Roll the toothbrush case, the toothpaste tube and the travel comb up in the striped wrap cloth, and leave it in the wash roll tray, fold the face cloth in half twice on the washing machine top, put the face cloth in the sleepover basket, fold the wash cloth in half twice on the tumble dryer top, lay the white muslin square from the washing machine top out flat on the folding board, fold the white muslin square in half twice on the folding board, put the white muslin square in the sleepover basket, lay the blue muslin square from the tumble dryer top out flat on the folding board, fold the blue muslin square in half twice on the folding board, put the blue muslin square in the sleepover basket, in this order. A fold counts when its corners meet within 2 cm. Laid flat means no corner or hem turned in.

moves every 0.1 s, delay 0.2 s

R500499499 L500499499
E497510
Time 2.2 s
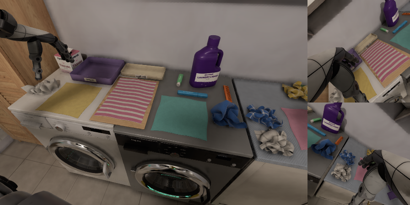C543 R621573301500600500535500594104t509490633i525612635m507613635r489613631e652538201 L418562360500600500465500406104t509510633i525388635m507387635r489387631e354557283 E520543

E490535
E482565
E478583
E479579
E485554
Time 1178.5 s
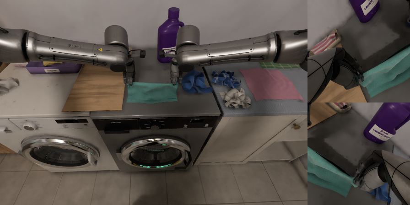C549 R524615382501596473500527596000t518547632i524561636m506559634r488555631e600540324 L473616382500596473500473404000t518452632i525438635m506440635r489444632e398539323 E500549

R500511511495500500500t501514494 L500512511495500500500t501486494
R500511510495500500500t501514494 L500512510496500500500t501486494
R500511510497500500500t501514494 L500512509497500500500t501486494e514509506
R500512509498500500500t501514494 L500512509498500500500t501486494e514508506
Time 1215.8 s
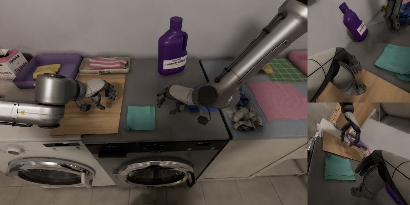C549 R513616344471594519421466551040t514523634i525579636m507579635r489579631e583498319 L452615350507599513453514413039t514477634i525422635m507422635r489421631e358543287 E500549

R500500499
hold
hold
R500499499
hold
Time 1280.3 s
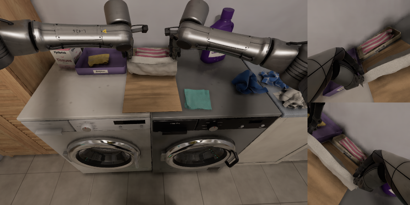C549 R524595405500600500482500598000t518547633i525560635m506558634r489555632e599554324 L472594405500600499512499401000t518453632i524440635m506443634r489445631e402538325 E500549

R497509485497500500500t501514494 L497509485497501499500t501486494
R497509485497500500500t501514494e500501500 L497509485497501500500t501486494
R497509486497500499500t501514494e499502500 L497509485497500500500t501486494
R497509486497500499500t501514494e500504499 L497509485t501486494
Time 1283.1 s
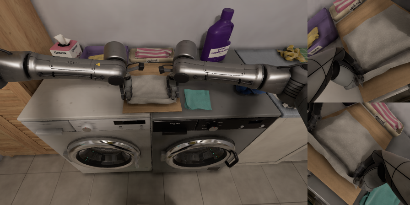C549 R522626369507592462483538591000t518547633i525560636m506558634r489554632e602566321 L471626368505592461511461409000t518453632i524440635m506443634r489445631e393551321 E500549

Rt501515493 Lt501486494
R500500499t501515493 L500500500t501486494
R500502498499501499500t501515493 L500502500499500499500t501486494
R500504498498501499500t501516493 L500503499498500499500t501486494
R500504498497500500500t501516494 L499504499498500500500t501486494
R501504498497500500500t501516494 L499504499498500500500t501486494
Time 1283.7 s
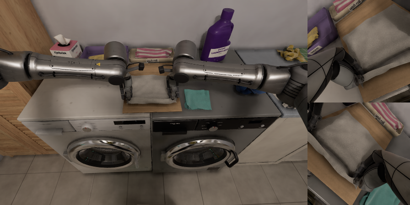C549 R522627369508592462484539591000t518547633i524560636m506557634r489554632e602566321 L471627368505592461511461409000t518453632i524440635m506443634r489445631e393552321 E500549

R501503499498500499500t501516494 L500505499497500500500t501486494
R500503499499500499500t501515493 L500503499t501486494
Rt501515493 L500501500t501486494
Rt501515493 Lt501486494
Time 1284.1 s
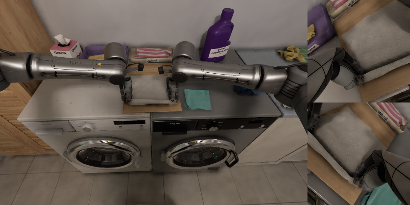C549 R522629368508590458484543589000t518547633i524560636m506558634r489554632e600567321 L470629368506590457511457410000t518453632i524440635m506443634r489445631e394553321 E500549

Rt501515494 Lt501486494
Rt501515494 Lt501486494
R501499498502500501500t501514495i499488496 L500499498502500500500t501487495i499510496m500503498
R501498496508500502500t500506498i499493498m500499500r500504500 L500499496508500501500t500495498i499506497m500500499r500497500
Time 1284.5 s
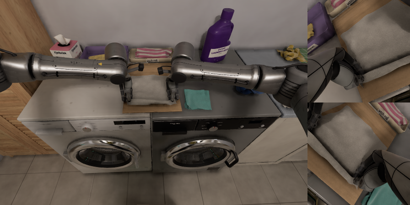C549 R522629368508590458484543589000t518547633i524560636m506558634r489554632e600567322 L470629368506590457511457411000t518453632i524440635m506443634r489445631e394553321 E500549

R501498494512500502500t499496501i500499499m501503501r500508500 L501499494512500501500t499505501i500499499m501496500r500493500
R501498492511500502500t498490501i500504499m501507501r500511500 L501498492512500501500t498510502i500496500m501493501r500492500
R501499493509500502500t499492501i500502499m501504500r500505500 L500499493510500501500t498510502r500493500e497502498
R500500495508500502500t499492500i500505500m500505500r500505500 L501500495508500501500t498509501i500494501m500494501r500493500
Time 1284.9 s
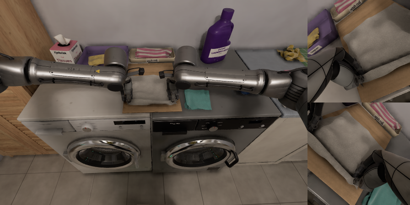C549 R522629367506595469483532593000t518545634i525560635m506559635r489559631e604568319 L471629367505595468511468406000t518455633i525440635m506440634r489441631e392554320 E500549

R500501495507500501500t500497500i500502500m500501500r500501500 L501500496507500501500t499504500i500497500m500498500r500496500
R501500495508500501500t499495500i500505500m500505500r500505500 L500500495507500501500t499504500i500496500m500496500r500495500
R501499494508500502500t500497500m500503500r500503500 L500500494508500501500t500501500i500498500m500498500r500498500
R501500494508500502500t499495500i500506500m500506500r500506500 L501499494508500501500t499504500i500495500m500495500r500495500
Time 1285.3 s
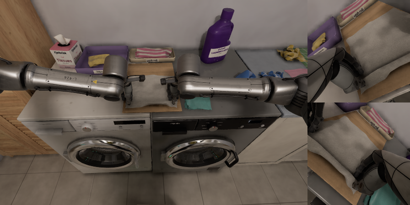C549 R522629366504598480483520596012t516536634i525564635m507565635r489565631e607571316 L470629366503598480512480403015t516465634i525434635m507434635r489433631e390555319 E500549

R501500495507500501500t500498500i500503500m500502500r500503500 L501499494507500501500t500502500i500498500m500498500r500498500
R501501495506500501500t499495500i500505500m500505500r500505500 L501500495506500501500t499505500i500495500m500495500r500495500
R501500495505500501500t499497500i500503500m500503500r500503500e503502497 L500501495505500501500t500502500i500498500m500498500r500498500
R501500495504500501500t499494500i500505500m500505500r500505500 L501500496504500500500t499505500i500495500m500495500r500496500
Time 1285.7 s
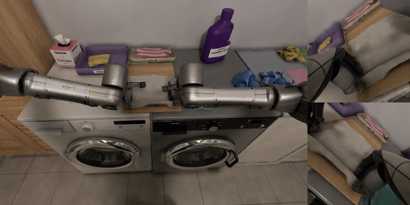C549 R523629365502600491483509598022t515532634i525570635m507570635r489571631e610574314 L471629365502600491512490401023t515469634i525430635m507430635r489429631e389557318 E500549

R500500496504500501500t500497500i500502500m500502500r500502500 L501500496504500500500t500502500i500498500m500498500r500499500
R500500496503500501500t499495500i500504500m500504500r500504500 L500500496503500501500t499505500i500496500m500495500r500496500
R500500496503500500500t500498500 L500500495503500501500t500502500i500498500m500498500r500498500
R501500496503500500500t499496500i500505500m500505500r500505500 L501500496503500500500t499505500i500495500m500496500r500495500
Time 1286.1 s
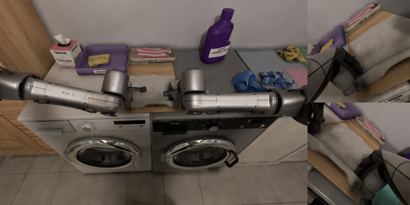C549 R523629363501600498483503598032t515527634i525575635m507574635r489575631e612576312 L471629364501600497512497401031t515473634i525425635m507425635r489425631e389559318 E500549

R500500496r500503500 L501500497i500497500
L500500498501500500500
hold
L500499499
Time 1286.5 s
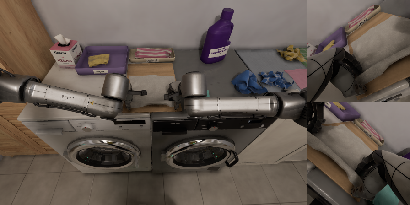C549 R523630363501600501483499598041t514523634i525580635m507580635r489580632e613577311 L471630363501600500512500401041t514478634i525421635m507421635r489420631e388561317 E500549

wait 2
R500490505497502500500t500501500i500501500 L500489505497501500500
R499481511494504499500i500499500m500499500r500499500 L500480511494502500500t500499500i500501500m500501500r500501500
R499477515493505499500t500504500i500499500 L499477514493502500500e503475505
R499481516494505499500t500507499i499497500m500498500 L499480515493501499500e504477505
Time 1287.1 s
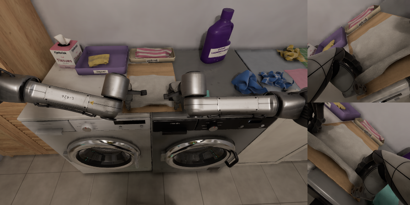C549 R523629363501600499484501599042t514522634i525580635m507580635r489580632e613576311 L471628363501600499511499401041t514478634i525421635m507421635r489420631e388560318 E500549

R500488519496504500500t500499500i500499500m500499500 L499487520495502499500
R500495522498503500500 L500495524
R500498525499503500500 L500499526499502500500
R500500525e487495508 L500500526500503500500
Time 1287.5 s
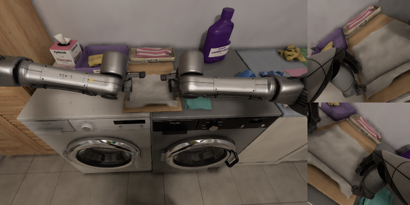C549 R523621370501599490490510599035t515527634i525578635m507578635r489579632e609569316 L471620370501599489509489401040t514477634i525422635m507422635r489421631e390550319 E500549

R500501525500502500500 L499500525500503500500
R500500524500503500500 L499500524500502500500
R500500524499503500500 L499500525499502500500
R501499525499503500500 L499499526499503500500
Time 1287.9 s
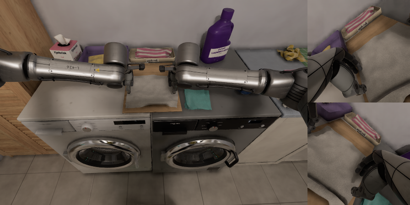C549 R523622381501599488494512599039t514523634i525578635m507578635r489579632e604568319 L471621381501599487505487401039t514477634i525422635m507422635r489421631e393551321 E500549

R500499525 L500500526
R500500525500502500500 L500501525500502500500
R500505522 L501505522e517503508
R501511520 L501510521
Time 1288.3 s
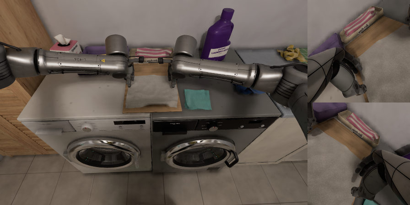C549 R523622392500599486497514599039t514523634i525578635m507578635r489579632e598567322 L471622393500599485502485401039t514477634i525422635m507422635r489421631e398551324 E500549

R501515518501501500500 L501514519
R501516516 L500516517
R501510509 L500510510
R500503502 L500503502
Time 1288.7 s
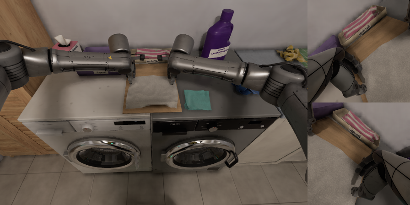C549 R523627401500599485499515599039t514523634i525578635m507578635r489579632e592569325 L471627402500599484500484401039t514477634i525422635m507422635r489421631e404554326 E500549

hold
hold
hold
hold
